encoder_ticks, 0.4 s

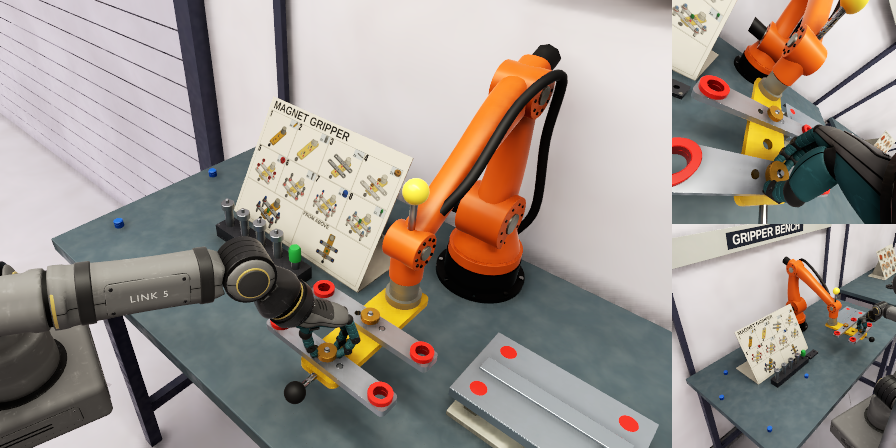R joints -83 -52 -97 94 -59 46 12, 477 -298 167, -1 0 -100, 96 -29 0, 21, tips 13 20 104, 18 54 105, 3 55 105. Torso joints 554. Base. Camera 214 -746 782, 42 69 -60, 86 -51 1
1100,1462,947,3114,1374,2574,2188,21,13,20,104,18,54,105,3,55,105,554,0,0,2048

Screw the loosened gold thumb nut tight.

1069,1566,878,3150,1331,2547,2442,6,15,44,97,17,37,99,3,47,102,554,0,0,2048
